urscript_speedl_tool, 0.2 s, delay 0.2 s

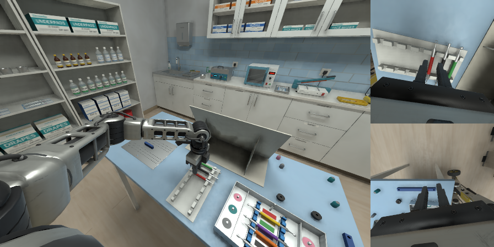R 493 383 -49, 0 100 0, -37 0 -93, 22. L 52 476 352, 0 100 0, 58 0 82, 24. Base. Camera 532, 0 55 83, 100 0 0

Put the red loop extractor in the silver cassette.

speedl(in_tool([0.000, 0.000, 0.000, 0.00, 0.00, 0.00]), a=5) # right
rq_move(203) # right
speedl(in_tool([0.000, -0.003, 0.006, 0.00, 0.00, 0.00]), a=5) # left
rq_move(200) # left
set_base([0.000, 0.000, 0.00])
